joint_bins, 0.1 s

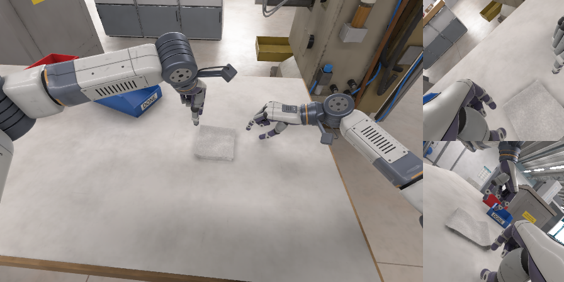R joints 52 39 -51 80 119 -56 -67, 599 -96 33, 9 52 -85, 15 83 53, 22, tips 15 21 124, 15 72 126, 7 44 74, -10 40 66, -21 39 59. L joints 89 33 -84 101 63 -81 65, 584 81 99, -11 0 -99, -99 8 11, 21, tips 15 -22 124, 15 -72 126, 7 -43 74, -10 -40 66, -22 -39 60. Torso joints 640. Base. Camera 129 6 488, 68 5 -73, 8 -100 0

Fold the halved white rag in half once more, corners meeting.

129 129 128 129 128 128 130 57 128 128 128 128 128 128 128 128 128 128 128 128 128 128 128 127 117 126 116 125 128 131 56 128 128 128 128 128 128 128 128 128 128 128 128 128 128 128 125 128 128 128
